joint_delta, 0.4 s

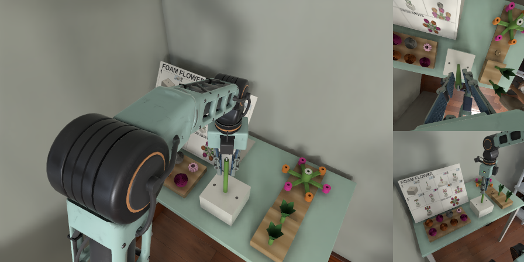R joints -7 15 2 104 0 61 160, 477 65 201, 0 0 -100, 48 -88 0, 26. Torso joints 230. Base. Camera 84 -157 842, 53 43 -73, 58 -81 -6

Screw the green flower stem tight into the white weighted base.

R551503562499477501041500 B500500500
